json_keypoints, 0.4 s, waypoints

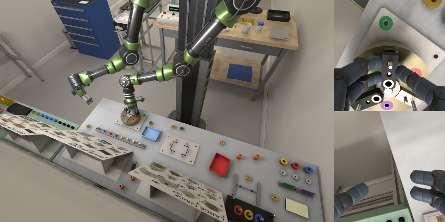R 486 -554 951, 0 0 -100, 9 100 0, 50, tips 0 -34 131, 12 33 132, -12 33 132. L 389 -199 926, 0 0 -100, 81 59 0, 15, tips 0 16 145, 12 -16 145, -12 -16 145. Base. Camera 798 337 1808, -48 -32 -81, -50 86 -4
{"right": {"points": [485.9, -553.9, 1071.0, 483.0, -588.4, 950.9, 489.0, -518.9, 951.1], "thumb": [0.0, -34.1, 130.8], "index": [11.5, 33.0, 131.9], "middle": [-11.5, 32.7, 131.9]}, "left": {"points": [389.0, -199.7, 1045.8, 403.5, -189.1, 925.9, 375.0, -209.8, 925.7], "thumb": [0.0, 16.4, 144.5], "index": [11.5, -16.3, 145.4], "middle": [-11.5, -15.6, 145.5]}, "base": [0.0, 0.0, 0.000]}

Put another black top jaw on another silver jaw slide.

{"right": {"points": [485.4, -554.1, 1071.2, 483.0, -588.5, 951.0, 488.9, -518.4, 951.5], "thumb": [0.0, -34.5, 131.0], "index": [11.5, 33.3, 132.0], "middle": [-11.5, 33.4, 132.0]}, "left": {"points": [389.2, -199.0, 1047.1, 404.6, -186.9, 927.2, 373.7, -210.2, 927.1], "thumb": [0.0, 18.5, 144.6], "index": [11.5, -18.5, 145.5], "middle": [-11.5, -17.8, 145.6]}, "base": [-0.3, 0.1, 0.000]}
